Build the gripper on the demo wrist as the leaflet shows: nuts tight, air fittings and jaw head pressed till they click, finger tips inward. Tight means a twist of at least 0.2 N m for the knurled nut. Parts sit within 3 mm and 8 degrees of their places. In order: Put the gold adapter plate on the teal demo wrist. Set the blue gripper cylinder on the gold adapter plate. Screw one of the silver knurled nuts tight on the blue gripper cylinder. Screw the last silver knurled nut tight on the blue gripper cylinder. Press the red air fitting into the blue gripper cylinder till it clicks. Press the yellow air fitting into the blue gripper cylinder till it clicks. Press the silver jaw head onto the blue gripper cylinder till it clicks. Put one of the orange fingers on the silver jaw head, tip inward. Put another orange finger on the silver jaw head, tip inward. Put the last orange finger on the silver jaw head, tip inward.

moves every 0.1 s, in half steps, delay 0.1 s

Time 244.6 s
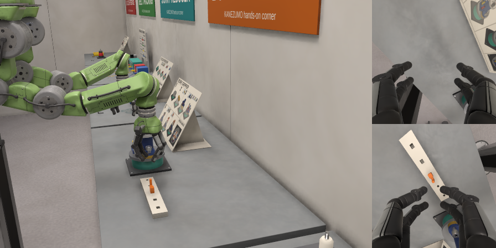C518 R467628556500600501402499521024t518480646i518520647m482521647r482480646e390573547 L423624697501600500594499465090t518553647i518447647m482448647r482553647e362577653

R504556452497438499500
R500560467499446498500
R498558481499460498500
R498540492499476498500
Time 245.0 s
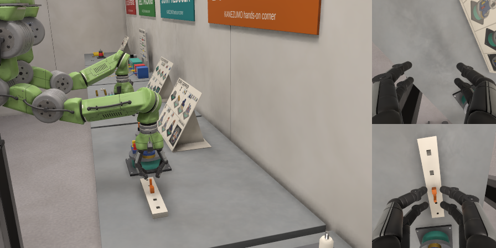C518 R468640547499600501402499481024t518480646i518520647m482521647r482480646e391575544 L424624697501600500594499465090t518553647i518447647m482448647r482553647e362577653

R499518498
hold
R497498499
hold
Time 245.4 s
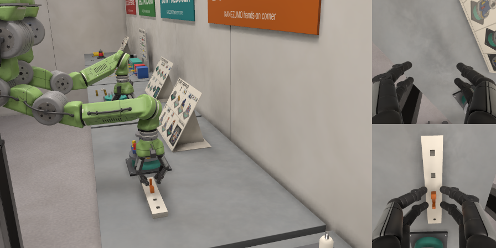C518 R468644547500600500403500474024t518480646i518520647m482521647r482480646e391577544 L424624697501600500594499465090t518553647i518447647m482448647r482553647e362577653

hold
hold
R498498501
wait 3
R499514498
R502528499
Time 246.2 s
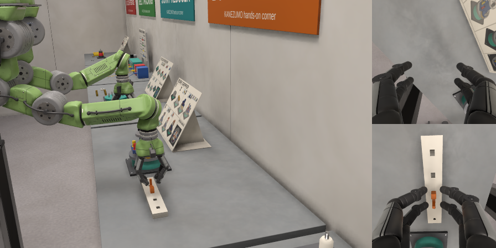C518 R468644547500600500403500474024t518480646i518520647m482521647r482480646e391577544 L424624697501600500594499465090t518553647i518447647m482448647r482553647e362577653

R501538502
R501540502
R500534500
R499524498
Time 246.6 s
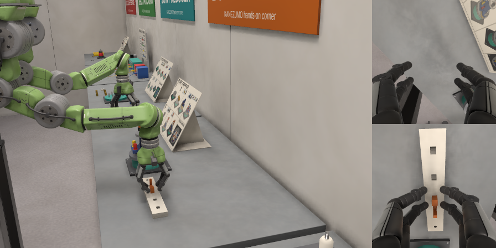C518 R469652547499600500403499474024t518480646i518520647m482521647r482480646e392580544 L424624697501600500594499465090t518553647i518447647m482448647r482553647e362577653

R499512498
R497504499
hold
hold
